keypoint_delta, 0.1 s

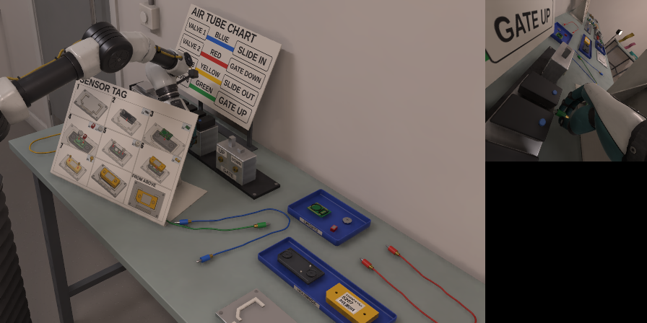R -136 935 1538, 1 100 1, 58 0 -81, 7, tips 14 35 124, 24 58 125, 6 57 125, -10 43 56, -22 42 51. Base. Camera 1858, 2 54 84, 100 -4 0

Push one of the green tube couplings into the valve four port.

R504500505505500494497500505t502517494i498490496m500491496r500499500l500500500 B500500500
